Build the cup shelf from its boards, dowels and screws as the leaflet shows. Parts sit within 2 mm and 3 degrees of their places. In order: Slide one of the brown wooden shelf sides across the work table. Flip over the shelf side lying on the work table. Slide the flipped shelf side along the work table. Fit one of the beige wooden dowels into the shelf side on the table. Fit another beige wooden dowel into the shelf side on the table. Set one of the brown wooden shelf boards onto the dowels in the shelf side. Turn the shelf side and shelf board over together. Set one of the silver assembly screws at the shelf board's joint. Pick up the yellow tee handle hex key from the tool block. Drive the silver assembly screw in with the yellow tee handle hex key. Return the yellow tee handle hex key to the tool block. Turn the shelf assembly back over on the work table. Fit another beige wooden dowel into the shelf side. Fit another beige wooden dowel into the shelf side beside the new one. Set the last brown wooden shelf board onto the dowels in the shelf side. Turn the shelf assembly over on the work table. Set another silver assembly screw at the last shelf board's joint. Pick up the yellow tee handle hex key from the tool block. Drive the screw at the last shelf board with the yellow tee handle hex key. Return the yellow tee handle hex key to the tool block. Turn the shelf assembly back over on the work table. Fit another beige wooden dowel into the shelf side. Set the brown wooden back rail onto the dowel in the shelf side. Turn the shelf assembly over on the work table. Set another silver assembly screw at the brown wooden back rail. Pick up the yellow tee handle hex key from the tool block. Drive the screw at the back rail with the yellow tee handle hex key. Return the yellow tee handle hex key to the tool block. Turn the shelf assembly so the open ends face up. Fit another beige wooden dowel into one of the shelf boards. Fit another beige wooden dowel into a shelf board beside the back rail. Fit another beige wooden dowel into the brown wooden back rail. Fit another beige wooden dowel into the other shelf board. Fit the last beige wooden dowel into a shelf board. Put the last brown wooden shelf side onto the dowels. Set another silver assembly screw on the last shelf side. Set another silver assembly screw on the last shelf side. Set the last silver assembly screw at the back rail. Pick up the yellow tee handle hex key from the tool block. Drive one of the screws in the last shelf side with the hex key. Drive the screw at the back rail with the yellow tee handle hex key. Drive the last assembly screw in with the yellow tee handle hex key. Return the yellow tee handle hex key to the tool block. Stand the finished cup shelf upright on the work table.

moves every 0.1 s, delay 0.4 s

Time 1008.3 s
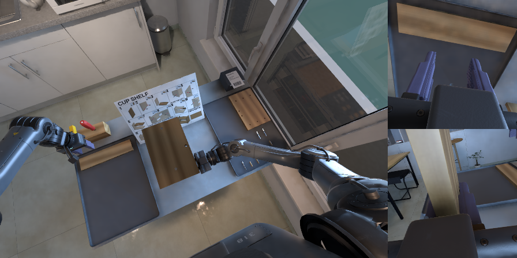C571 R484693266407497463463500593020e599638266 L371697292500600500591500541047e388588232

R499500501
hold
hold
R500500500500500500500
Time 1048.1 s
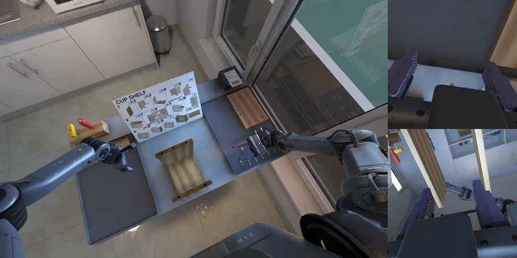C572 R554704288407501464536491407056e620620275 L414722282500600501461499592094e397596236

hold
hold
hold
B505506500
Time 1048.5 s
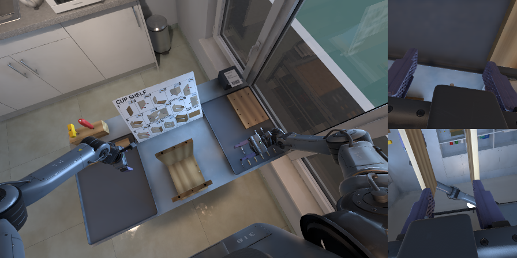C572 R556704288408500460540500408056e618621276 L414722282500600501461499592094e397596236

B514517500
B524528501
B532536501
B536541501
B537543501
B535541501
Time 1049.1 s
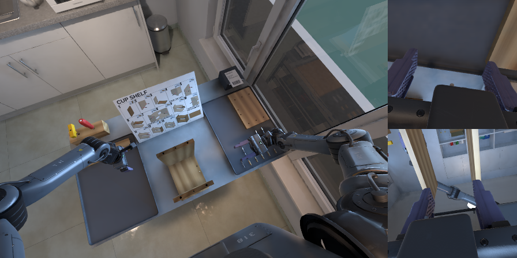C570 R554702294408500461539500408056e615620282 L412722288501600501461500592094e394595243

B531536501
B524527501
B515517500
hold
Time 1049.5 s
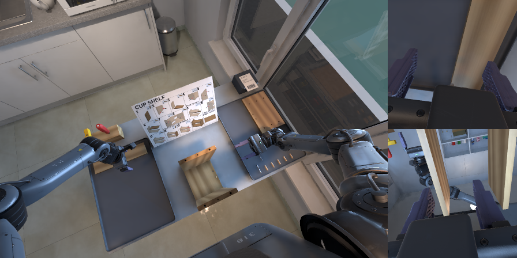C571 R550704289408500461539500408056e612621276 L408722283500600501461499592094e391596237

hold
hold
hold
hold
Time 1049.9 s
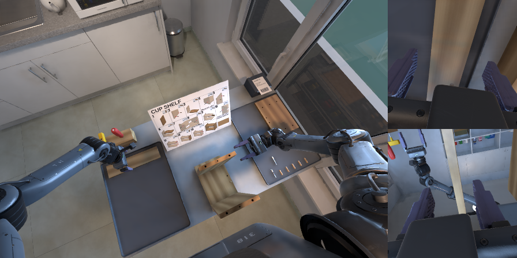C571 R554704287409500459541500409056e617622276 L412723280500600501460499592094e396596233

hold
hold
L502505500500500500487
L504510500
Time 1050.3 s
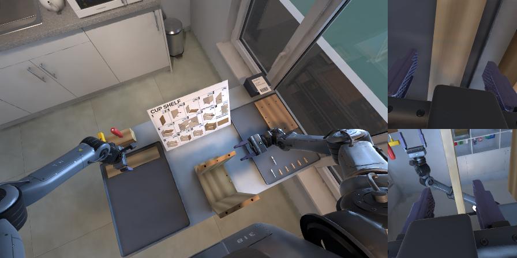C570 R555702290409500459541500409056e617620279 L413721283500600501460500592094e397595237

L506516501
L506519502
L506519502499500501500
L504518501
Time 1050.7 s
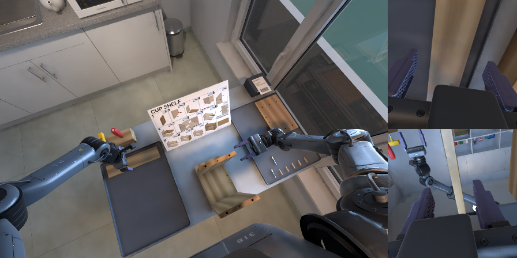C570 R555702290409500459541500409056e617620279 L413722283500600501460499592094e397595237

L502518500
L500517499
L500512500
L501508500
